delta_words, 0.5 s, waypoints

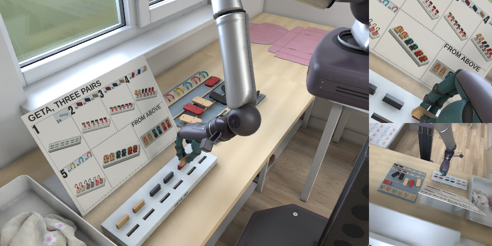R 3 615 636, -18 98 5, -78 -17 61, 3, tips 15 37 124, 24 55 126, 6 55 126, -10 43 56, -22 42 51. Base. Camera 703, 0 61 79, 100 0 0

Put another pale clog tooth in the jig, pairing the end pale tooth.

R left 105 down 1 near 162 tipleft 3 close 3t501512496i499494498m500495497r500500500l501499501 B500500500
